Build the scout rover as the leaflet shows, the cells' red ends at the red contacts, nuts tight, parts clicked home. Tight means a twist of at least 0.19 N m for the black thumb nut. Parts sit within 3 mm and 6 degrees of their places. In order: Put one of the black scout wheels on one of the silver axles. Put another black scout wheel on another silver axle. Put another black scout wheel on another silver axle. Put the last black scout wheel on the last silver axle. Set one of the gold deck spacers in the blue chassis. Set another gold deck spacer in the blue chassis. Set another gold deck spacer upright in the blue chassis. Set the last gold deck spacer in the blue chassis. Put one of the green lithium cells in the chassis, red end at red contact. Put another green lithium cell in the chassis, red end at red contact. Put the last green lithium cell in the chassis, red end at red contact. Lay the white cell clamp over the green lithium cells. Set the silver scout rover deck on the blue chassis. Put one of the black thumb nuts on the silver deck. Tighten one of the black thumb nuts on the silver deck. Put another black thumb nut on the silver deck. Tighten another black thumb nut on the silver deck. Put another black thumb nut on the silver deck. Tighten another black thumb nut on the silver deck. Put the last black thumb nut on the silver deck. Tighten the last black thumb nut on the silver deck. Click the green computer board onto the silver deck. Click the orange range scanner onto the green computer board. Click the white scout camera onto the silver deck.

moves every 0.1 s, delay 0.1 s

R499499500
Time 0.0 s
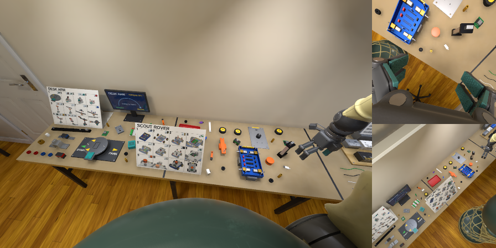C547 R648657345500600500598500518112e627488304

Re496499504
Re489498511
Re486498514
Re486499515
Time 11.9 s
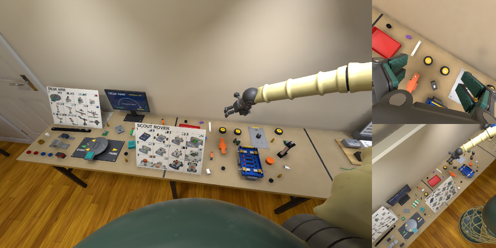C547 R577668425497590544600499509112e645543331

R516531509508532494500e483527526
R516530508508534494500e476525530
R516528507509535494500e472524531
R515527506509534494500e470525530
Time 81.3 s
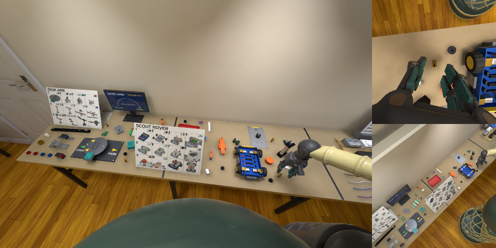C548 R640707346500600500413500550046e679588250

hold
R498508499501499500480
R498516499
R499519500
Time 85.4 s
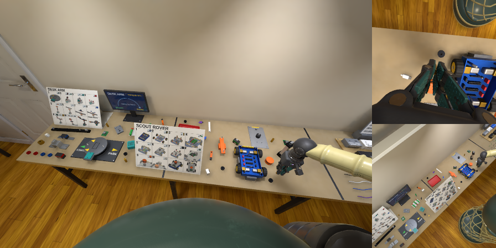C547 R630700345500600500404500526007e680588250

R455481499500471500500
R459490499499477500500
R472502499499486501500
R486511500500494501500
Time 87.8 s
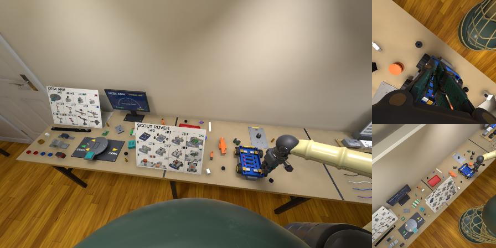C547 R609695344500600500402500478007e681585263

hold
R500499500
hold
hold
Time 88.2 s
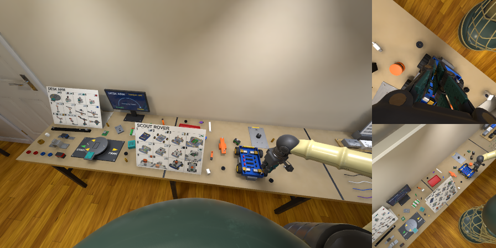C547 R610695345500600500402500478007e681585262

hold
R497500499
R496500498501500500500
hold
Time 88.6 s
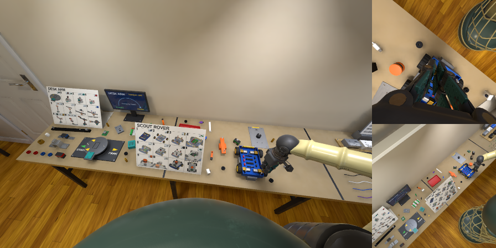C547 R610695344500600500402500478007e681585263

R499501499
R499503500
R499504500
R500504500
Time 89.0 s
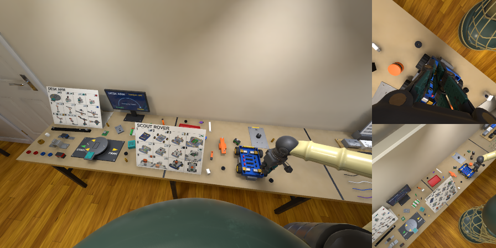C547 R609696344500600501402500478007e681585263

R500503499
hold
hold
R500507499
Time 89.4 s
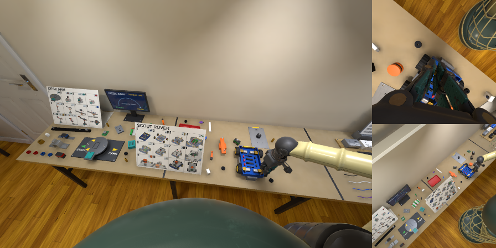C547 R609697344500600501402500478007e681585263

R500515499
R500519500
R501524500
R501527500
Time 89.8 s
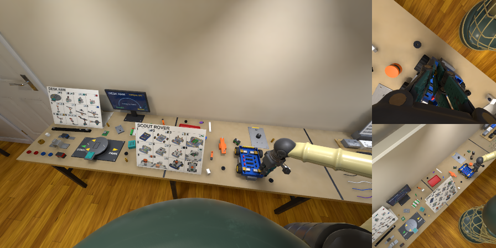C547 R610702345500600502402500478007e681585267

R500515500
hold
R499500499
R499499499
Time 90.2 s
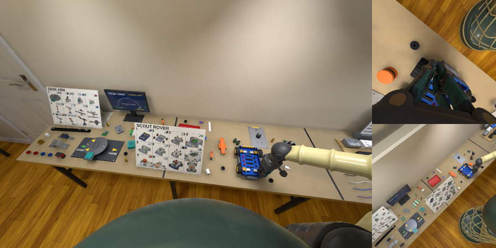C547 R609708344499600501402500478007e679584272

hold
R499500499500500500515
R499499499500500500507
hold
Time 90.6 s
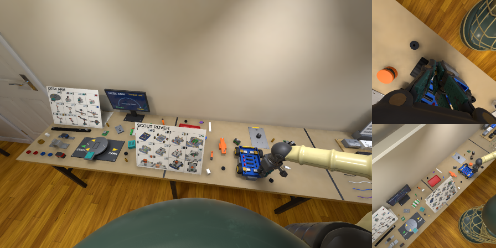C547 R610708344500600501402500478012e680584272

hold
hold
hold
hold
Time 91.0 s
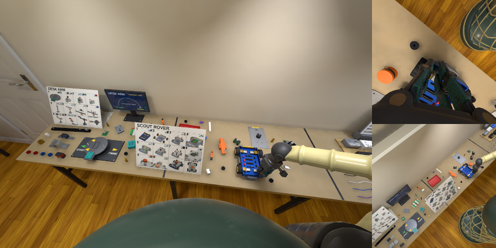C547 R609708344500600501402500478014e680584271

hold
hold
R500487500
R500475503
R504471515499497500500
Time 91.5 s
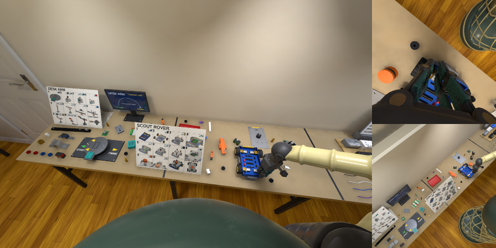C547 R609706344500600501402500478014e680584269

R509474530497493499532
R513483547494486498500
R517492557492479497500
R521497560491475495500
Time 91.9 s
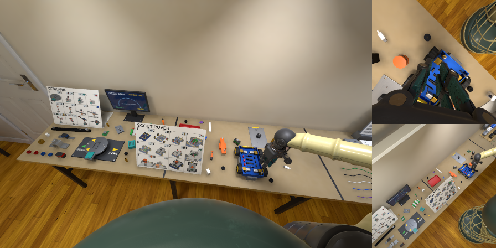C547 R613696356501600497405500467030e679583275

R526499557491473494500
R531499553491471492500e479491554
R536498550492470491500e479495547
R543499546493469490500
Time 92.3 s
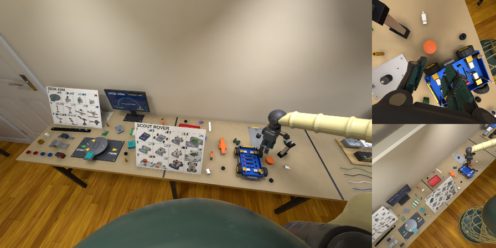C547 R625695381513598485426499432046e670577300

R549501542494469489500
R552501539496471489500
R551502535498474489500
R544510530499478490500
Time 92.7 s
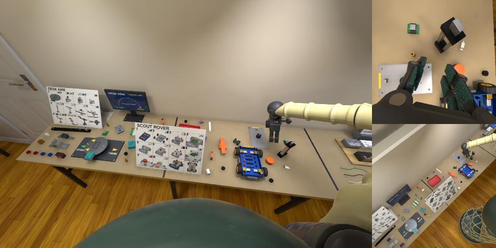C547 R645696400533593486463499407046e663576315

R533520524499482492500
R519524516500488494500
R509523507501493497500e493511509
R503514501
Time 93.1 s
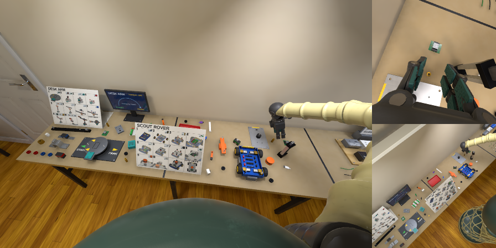C547 R660703412545589494489499401046e657578323

hold
R499499499501500499500
R499499499
R499500499500500500480
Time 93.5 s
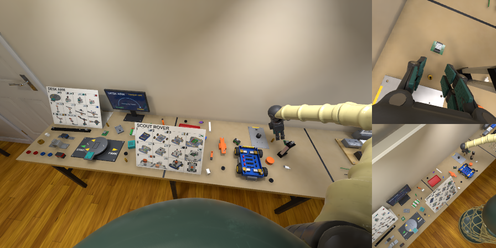C547 R660706412546588496491500400046e656579324

R500507499
R500514499501500499500
R500518500
R500518499
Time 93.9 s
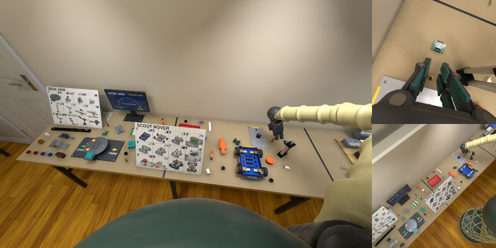C547 R661709412547588496491500400026e655580325

R500513499
R500507499
R499503500
hold
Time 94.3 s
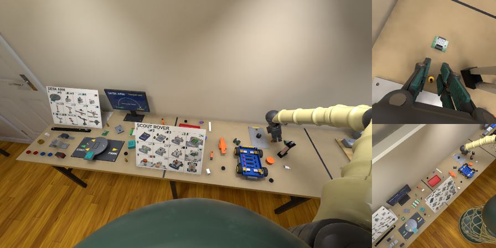C547 R661716412547588496491500400026e653583328

R499499500
hold
hold
hold
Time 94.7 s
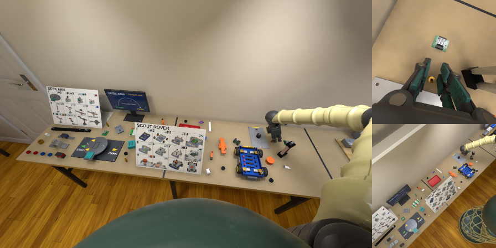C547 R661716412547588496491501400026e653583328

R500500500500500500474
hold
hold
hold
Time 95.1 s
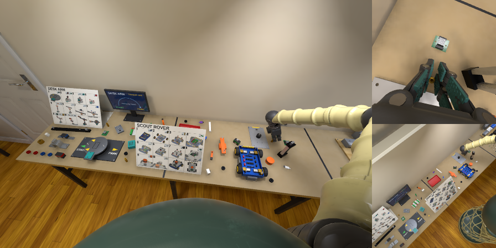C547 R661716412547588496491500400013e653583328

hold
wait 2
R500495499
R500489499
R499482500
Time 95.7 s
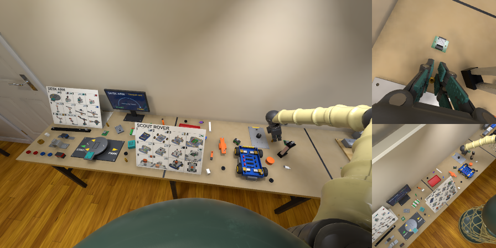C547 R661715412547588496491500400013e653583328

R499479500
R499485500
hold
hold
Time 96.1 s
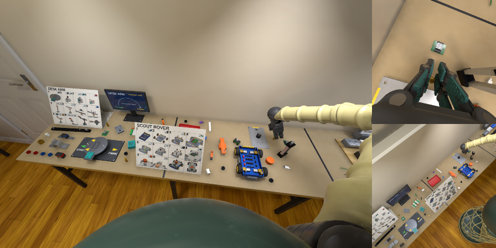C547 R661709412547588496491501400013e655580325

hold
R492491497500497500500
R483481494500494500500
R469472490500490500500e513490482
